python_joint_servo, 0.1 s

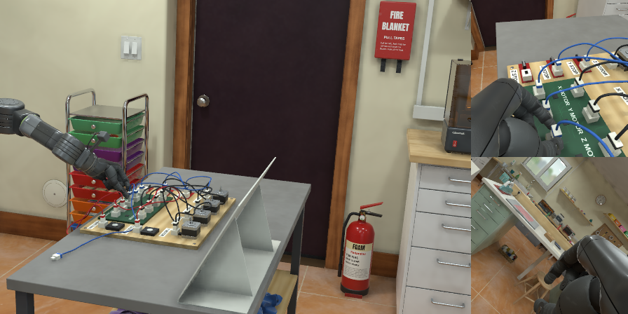R joints 143 68 -121 100 76 -37 25, 596 -353 1150, 55 0 -84, 81 25 53, 10, tips 15 29 124, 15 65 125, 6 43 74, -10 40 66, -21 39 59. L joints 98 74 -101 100 -143 78 -36, 551 534 918, 62 5 -79, 8 -100 0, 2, tips 15 -35 124, 15 -61 126, 7 -44 67, -10 -41 60, -22 -40 54. Torso joints 230. Base. Camera 1336 -1073 1498, -27 93 -25, 96 29 5
right.servo_j([2.493, 1.195, -2.107, 1.751, 1.332, -0.640, 0.438])
right.gripper.move(0.010)
right.move_thumb(0.015, 0.029, 0.124)
right.move_index(0.015, 0.065, 0.125)
right.move_middle(0.006, 0.043, 0.074)
right.move_ring(-0.010, 0.040, 0.066)
right.move_little(-0.021, 0.039, 0.059)
left.servo_j([1.715, 1.290, -1.761, 1.744, -2.493, 1.358, -0.633])
left.gripper.move(0.002)
left.move_thumb(0.015, -0.035, 0.124)
left.move_index(0.015, -0.061, 0.126)
left.move_middle(0.007, -0.044, 0.067)
left.move_ring(-0.010, -0.041, 0.060)
left.move_little(-0.022, -0.040, 0.054)
torso.move(0.230)
base.move(0.000, 0.000, 0.000)

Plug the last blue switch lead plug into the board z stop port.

right.servo_j([2.487, 1.195, -2.110, 1.752, 1.327, -0.635, 0.442])
right.move_index(0.015, 0.066, 0.125)
left.servo_j([1.731, 1.282, -1.803, 1.737, -2.495, 1.343, -0.613])
left.gripper.move(0.000)
left.move_thumb(0.016, -0.041, 0.122)
left.move_index(0.016, -0.055, 0.124)
left.move_ring(-0.010, -0.041, 0.059)
left.move_little(-0.021, -0.040, 0.054)
torso.move(0.232)
